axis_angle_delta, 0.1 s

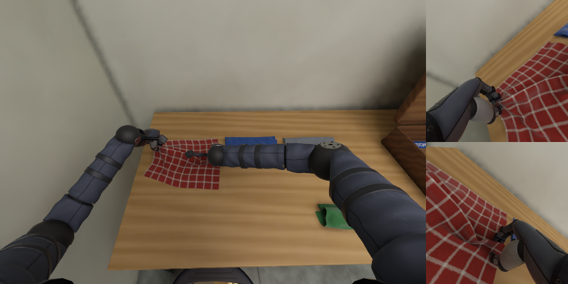R 571 -8 14, 1 0 -100, 100 -7 1, 17, tips 16 30 123, 23 63 125, 6 62 125, -10 41 60, -21 40 54. L 598 243 77, 1 0 -100, -100 8 -1, 0, tips 15 -42 123, 23 -54 125, 6 -54 123, -11 -43 56, -22 -42 51. Base. Head 0 50. Camera 127 0 681, 64 0 -77, 0 -100 0

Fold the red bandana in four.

right position: -0.3 -0.1 -0.2; rotation: -0.30 0.94 -0.13 0.2; gripper: 0.5; thumb: 0.0 0.8 -0.1; index: 0.0 -0.4 -0.1; middle: 0.0 -0.4 -0.1; ring: 0.0 0.1 -0.1; little: 0.0 0.1 -0.2
left position: 0.0 0.0 0.0; thumb: 0.1 -0.7 -0.2; index: -0.1 0.4 -0.1; middle: 0.0 0.2 -0.1; ring: 0.0 0.0 0.0; little: 0.1 0.1 0.1
base: 0.0 0.0 0.0
head: 0.0 0.2
